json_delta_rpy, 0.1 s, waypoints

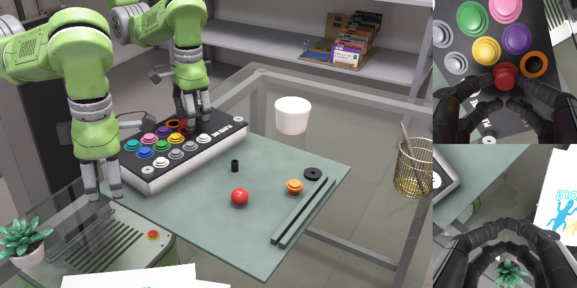R 461 -262 113, -3 -2 -100, 73 -68 -1, 0, tips 18 -4 147, 18 6 146, -18 6 146, -18 -4 146. L 405 56 76, 0 0 -100, -84 55 0, 25, tips 18 20 146, 18 -21 146, -18 -10 143, -18 9 143. Base. Camera 912 -600 551, -47 69 -55, 84 55 -2

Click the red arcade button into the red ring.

{"right": {"position": {"x": 0.3, "y": -0.6, "z": 0.3}, "rotation": {"roll": -0.1, "pitch": 0.0, "yaw": -0.8}, "thumb": {"thumb_x": 0.1, "thumb_y": 9.5, "thumb_z": -4.6}, "index": {"index_x": 0.0, "index_y": -14.0, "index_z": -6.5}, "middle": {"middle_x": 0.0, "middle_y": -12.2, "middle_z": -5.5}, "ring": {"ring_x": 0.0, "ring_y": 12.6, "ring_z": -5.6}}, "left": {"position": {"x": -0.4, "y": -0.1, "z": -2.8}, "grip": 0.06, "thumb": {"thumb_x": 0.0, "thumb_y": -11.0, "thumb_z": -3.0}, "index": {"index_x": 0.0, "index_y": 14.0, "index_z": -4.0}, "middle": {"middle_x": 0.0, "middle_y": 2.0, "middle_z": -1.0}, "ring": {"ring_x": 0.0, "ring_y": -2.0, "ring_z": -1.0}}, "base": {"forward": 0.1, "left": -0.5, "turn_left": 0.0}}
